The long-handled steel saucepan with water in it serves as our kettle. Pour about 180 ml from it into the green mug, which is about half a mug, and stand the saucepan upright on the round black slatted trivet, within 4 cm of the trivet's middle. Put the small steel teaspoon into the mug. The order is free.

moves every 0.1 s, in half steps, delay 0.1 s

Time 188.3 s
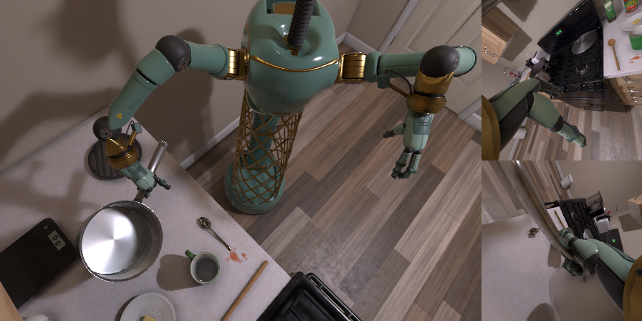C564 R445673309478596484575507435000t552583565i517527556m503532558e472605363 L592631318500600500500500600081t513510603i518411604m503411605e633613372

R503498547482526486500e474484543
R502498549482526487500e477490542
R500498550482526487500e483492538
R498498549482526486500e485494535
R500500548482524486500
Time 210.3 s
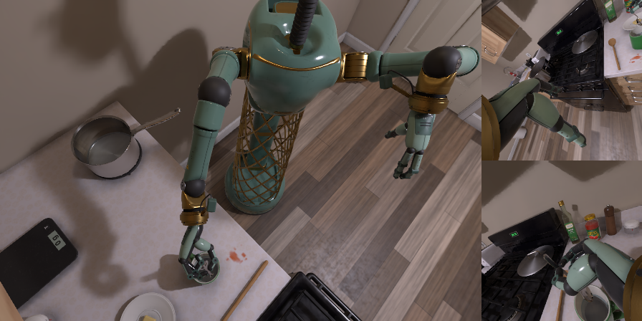C564 R491666258565538434426509433000t514531590i516546591m505537555e492616346 L593631318500600500500500600081t513510603i518411604m503411605e633612372

R501498503496500498500
hold
R500500504500500500500
hold
R500502504
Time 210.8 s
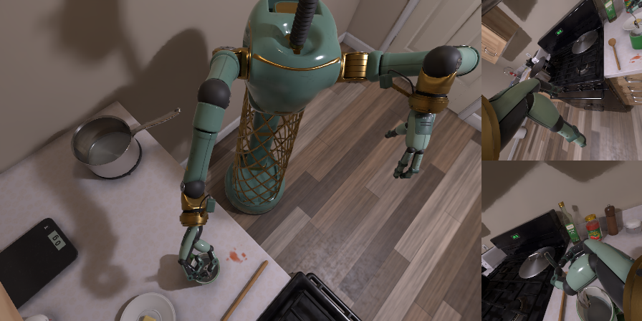C564 R491666257565536433426509433000t516531590i516545591m505537555e492618345 L593631318500600500500500600081t513510603i518411604m503411605e633612372

R500512504499500502500
R499524506498498504500
R499540506495498506500
R497552507494496508500
R497556507494496508500
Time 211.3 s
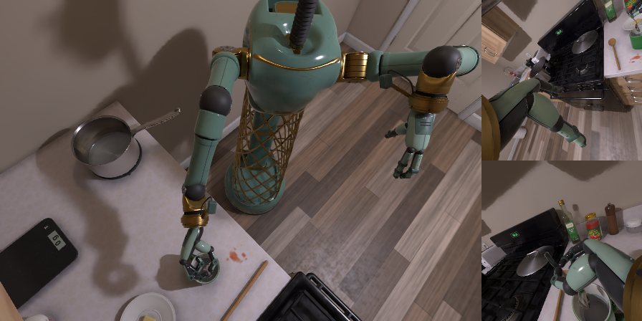C564 R491673258564536433427504432000t516531590i516545591m505537555e493621344 L593631318500600500500500600081t513510603i518411604m503411605e633612372

R497554507495498506500
R497550507
R496544509499500502500
R496540509
R496536509
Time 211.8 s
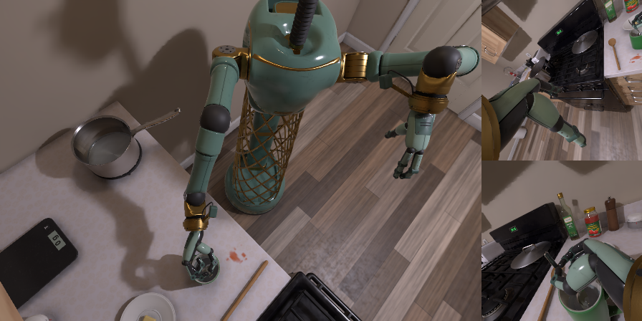C564 R490687259564537433428499431000t516531590i516545591m505537555e492632340 L593631318500600500500500600081t513510603i518411604m503411605e633612372

R497530507
R497522507
R497516507
R498510505
R500504504
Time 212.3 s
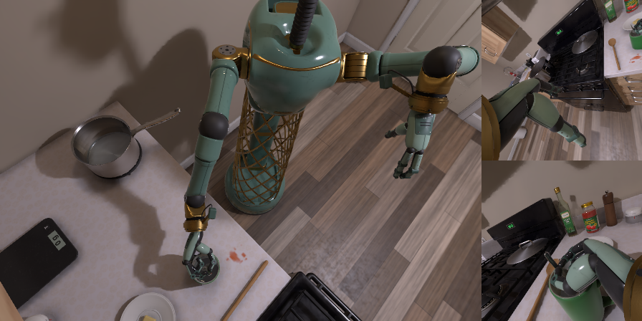C564 R489694260564537433428499431000t516531590i516545591m505537555e491639339 L593631318500600500500500600081t513510603i518411604m503411605e633612372

Rt499503499
hold
hold
hold
hold
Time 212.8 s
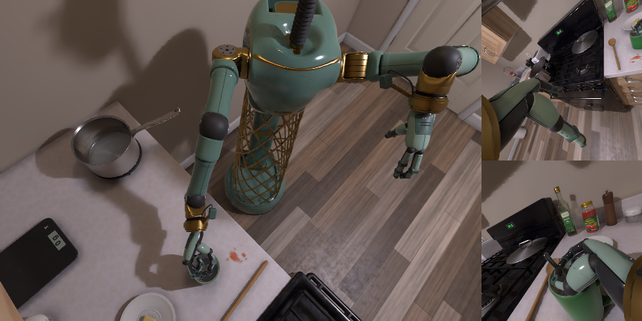C564 R489694260564537433428499431000t516530591i516545591m505537555e491639339 L593631318500600500500500600081t513510603i518411604m503411605e633612372

R503498503
hold
hold
Rt500505498i500496498
hold
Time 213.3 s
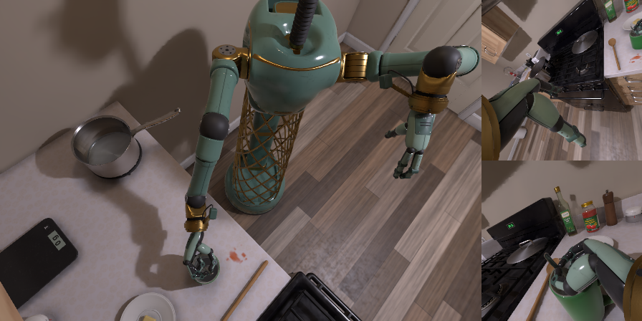C564 R490694260564537433428499431000t515530591i516545591m505537555e492639339 L593631318500600500500500600081t513510603i518411604m503411605e633612372

Rt500504498i500497498m500500499
Rt500501499i500499499
Rt500499500i500501500m500500501
Rt500497500i500502500m500500501
Rt500496500i500504500
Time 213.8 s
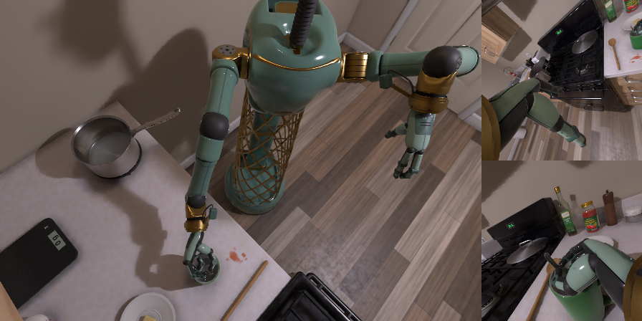C564 R490694260564537433428499431000t515530591i516546591m505537555e492639339 L593631318500600500500500600081t513510603i518411604m503411605e633612372

Rt500494500i500507500m500500501
Rt500497500i499506500m500499504
Rm500500505
R498498505t499498500i499503500m500500505
R496494509m500500504e505504498
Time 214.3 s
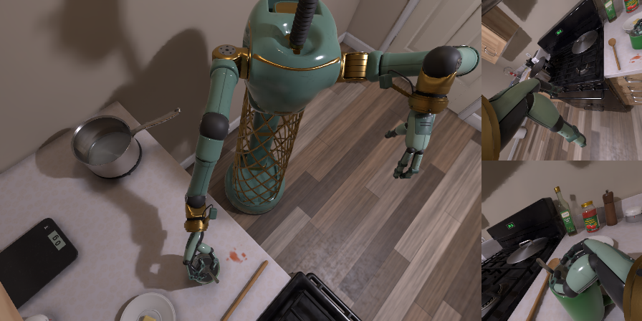C564 R490694260564537433428499431008t515525591i515554591m505537560e491639339 L593631318500600500500500600081t513510603i518411604m503411605e633612372

R493488510
R492480514
R486476518t499496500i499504500
R481468524t499490500i499510500
R475458531t500496500i500504500
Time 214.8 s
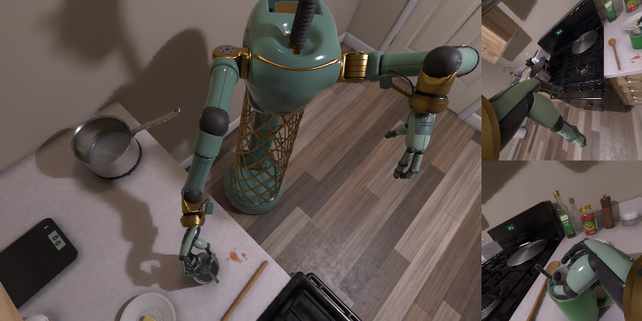C564 R487688263564537433428499431015t514520591i514559591m505537562e491633340 L593631318500600500500500600081t513510603i518411604m503411605e633612372

R469448535t499492500i499509500
R469440536500498500500t499488506i499514508
R469430536t500484511i499520514
R469424536t500480512i500521510
R473434532t501483507e492454527
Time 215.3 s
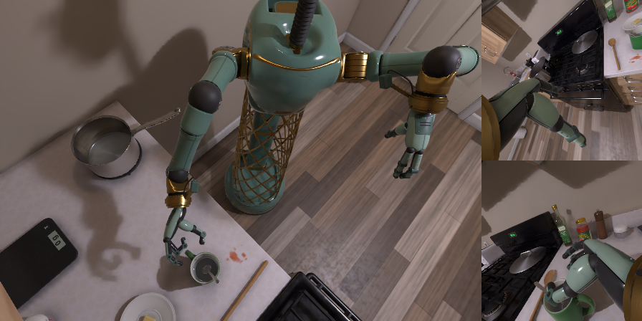C564 R478671272564538433428499431047t513501601i513583604m505537562e486616348 L592631318500600500500500600081t513510603i518411604m503411605e633612372

R481450524t500490502i500506500
R491472511
Rt499498499
hold
hold
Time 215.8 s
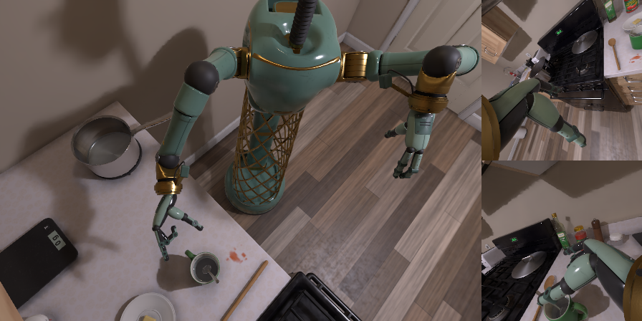C564 R475664275564538433428499430060t513490603i513589604m505537562e486611351 L593631318500600500500500600081t513510603i518411604m503411605e632612372

R500500504t500499500
hold
hold
hold
hold
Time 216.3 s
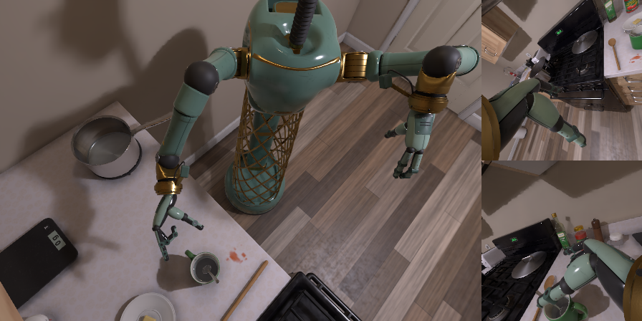C564 R475664275564537433428499430061t513489603i513589604m505537562e486611351 L592631318500600500500500600081t513510603i518411604m503411605e633612372

hold
hold
hold
hold
hold
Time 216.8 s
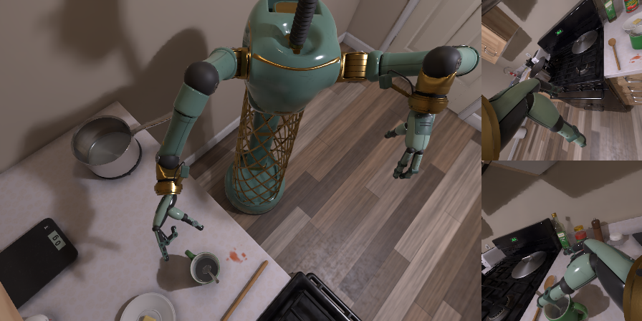C564 R475664275564538433428499430061t513489603i513589604m505537562e486611351 L592631318500600500500500600081t513510603i518411604m503411605e633612372

hold
hold
hold
hold
hold
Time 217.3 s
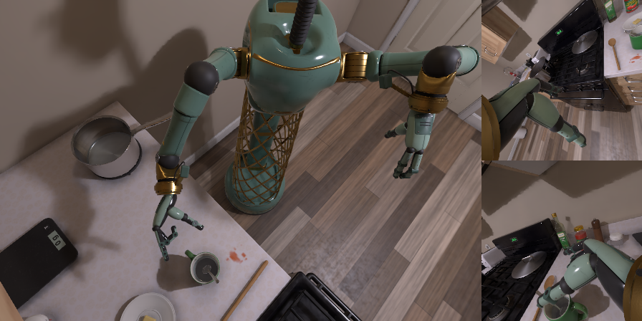C564 R475664275564537433428499430061t513489603i513589604m505537562e486611351 L592631318500600500500500600081t513510603i518411604m503411605e633612372

hold
hold
hold
hold
hold
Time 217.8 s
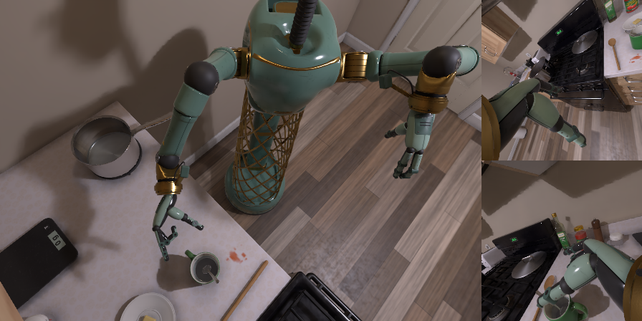C564 R475664275564537433428499430061t513489603i513589604m505537562e486611351 L592631318500600500500500600081t513510603i518411604m503411605e633612372

hold
hold
hold
hold
hold
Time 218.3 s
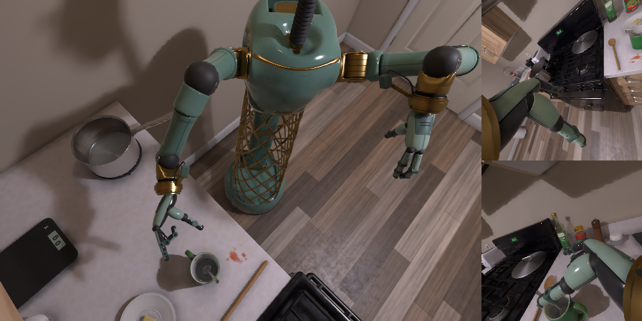C564 R475664275564537433428499430061t513489603i513589604m505537562e486611351 L592631318500600500500500600081t513510603i518411604m503411605e633612372

hold
hold
hold
hold
hold
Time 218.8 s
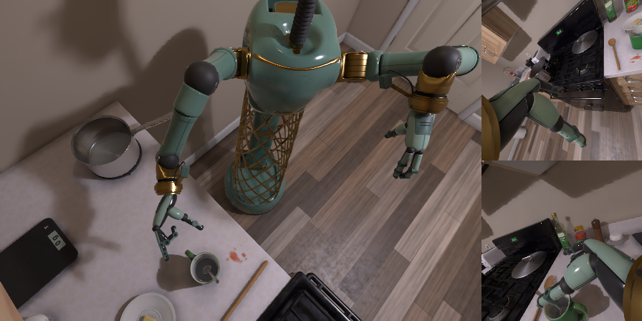C564 R475664275564537433428499430061t513489603i513589604m505537562e486611351 L592631318500600500500500600081t513510603i518411604m503411605e633612372

hold
hold
hold
hold
hold
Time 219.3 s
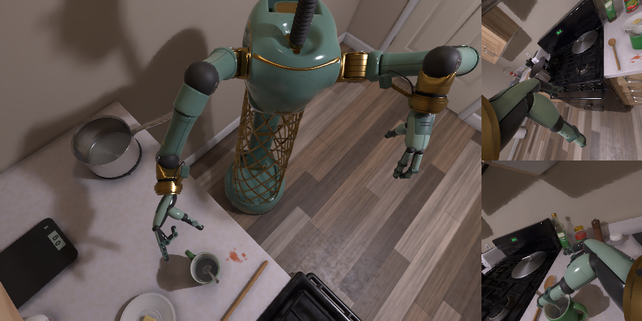C564 R475664275564537433428499430061t513489603i513589604m505537562e486611351 L592631318500600500500500600081t513510603i518411604m503411605e633612372

hold
hold
hold
hold
hold
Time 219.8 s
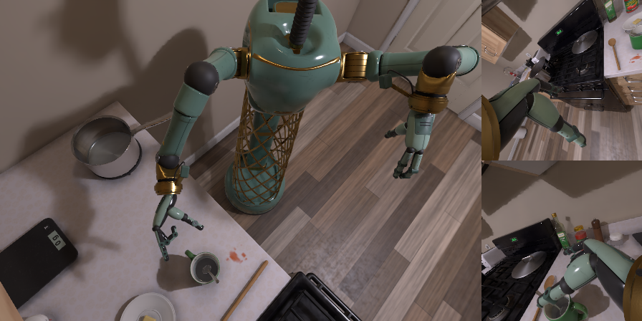C564 R475664275564537433428499430061t513489603i513589604m505537562e486611351 L592631318500600500500500600081t513510603i518411604m503411605e633612372

hold
hold
hold
hold
hold
